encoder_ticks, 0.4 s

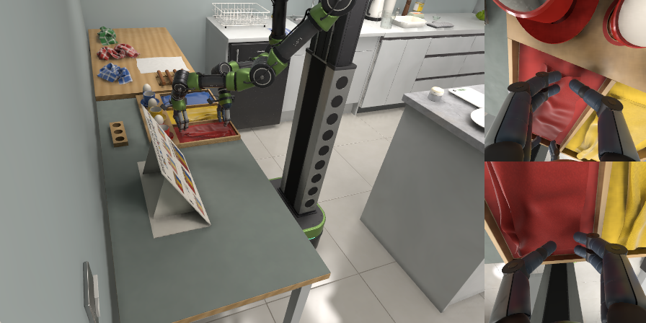R joints -16 -14 106 37 -82 103, 358 -78 841, 0 -2 -100, 1 -100 2, 26, tips 0 -22 145, 12 21 147, -12 21 147. L joints -29 30 52 23 -64 125, 569 -73 842, -5 21 -98, 22 -95 -21, 12, tips 0 15 144, 12 -14 146, -12 -15 146. Torso joints 726. Base. Camera 875 1280 1685, -34 -73 -60, -93 37 8
1870,1887,3250,2474,1118,3221,26,0,-22,145,12,21,147,-12,21,147,1715,2390,2636,2307,1318,3474,12,0,15,144,12,-14,146,-12,-15,146,726,0,0,2048

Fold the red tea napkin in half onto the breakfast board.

1869,1887,3247,2474,1120,3220,26,0,-23,145,12,21,146,-12,20,146,1715,2394,2623,2309,1327,3469,14,0,16,145,12,-15,146,-12,-15,147,726,0,0,2048
